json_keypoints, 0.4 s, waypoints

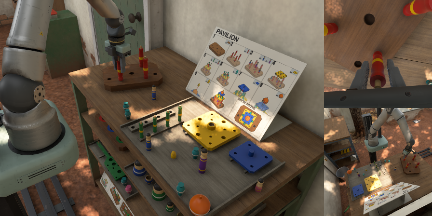R 457 265 956, 0 0 -100, 29 -96 0, 33. Base. Camera -2 -743 1533, 46 67 -59, 83 -56 0
{"arm": {"points": [457.1, 265.8, 1075.6, 449.4, 290.7, 955.5, 464.7, 240.0, 955.6]}, "base": [0.0, 0.0, 0.000]}

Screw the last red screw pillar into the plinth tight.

{"arm": {"points": [458.3, 265.9, 1076.4, 434.3, 278.0, 956.5, 480.9, 253.0, 956.3]}, "base": [0.0, -0.2, 0.000]}
